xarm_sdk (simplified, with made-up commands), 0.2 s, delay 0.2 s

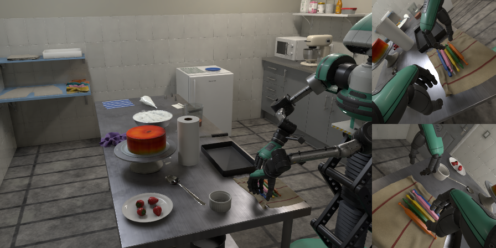R 488 -21 908, 0 0 -100, 98 17 0, 24, tips 15 27 124, 21 67 125, 4 66 125, -13 67 122, -28 69 109. L 589 110 906, 0 1 -100, 0 100 1, 36, tips 15 -21 124, 21 -72 125, 4 -73 125, -13 -73 122, -28 -75 109. Base. Camera 1228 1047 1594, -31 -89 -34, -94 33 -1
right.set_servo_cartesian([487.7, -21.2, 908.3, 179.9, -0.2, 100.0])
right.set_gripper_position(215)
right.move_thumb(15.2, 27.3, 124.2)
right.move_index(21.1, 66.6, 125.3)
right.move_middle(4.1, 66.5, 125.4)
right.move_ring(-12.5, 67.1, 121.8)
right.move_little(-27.8, 68.8, 109.3)
left.set_servo_cartesian([588.9, 109.8, 905.9, 179.6, 0.1, -179.8])
left.set_gripper_position(319)
left.move_thumb(15.0, -21.5, 124.3)
left.move_index(21.1, -72.3, 125.5)
left.move_middle(4.1, -72.7, 125.1)
left.move_ring(-12.5, -72.9, 121.6)
left.move_little(-27.9, -75.1, 109.4)
base.move(0.0, 0.0, 0.0)

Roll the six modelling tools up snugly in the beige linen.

right.set_servo_cartesian([467.4, -7.9, 892.8, 179.9, 0.0, 89.9])
right.set_gripper_position(218)
right.move_thumb(15.4, 26.7, 124.2)
right.move_index(21.1, 67.0, 125.2)
right.move_middle(4.1, 66.6, 125.3)
right.move_ring(-12.5, 67.7, 121.8)
right.move_little(-27.7, 68.6, 109.3)
left.set_gripper_position(316)
left.move_thumb(15.2, -21.6, 124.4)
left.move_index(21.1, -71.9, 125.4)
left.move_middle(4.1, -72.6, 125.1)
left.move_ring(-12.5, -72.8, 121.6)
left.move_little(-27.8, -74.9, 109.4)
base.move(0.1, 0.0, 0.0)
